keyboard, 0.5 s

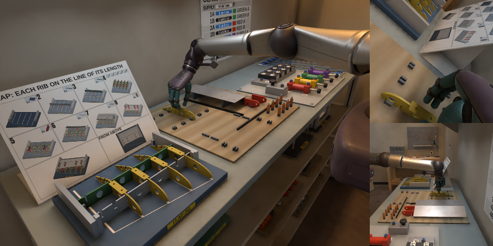R -40 382 911, -9 99 5, -71 -2 -71, 24, tips 15 27 124, 24 66 125, 7 66 125, -10 40 66, -21 39 60. Base. Camera 444, -3 46 89, 100 7 0

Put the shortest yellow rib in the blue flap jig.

> a1 f13 w1
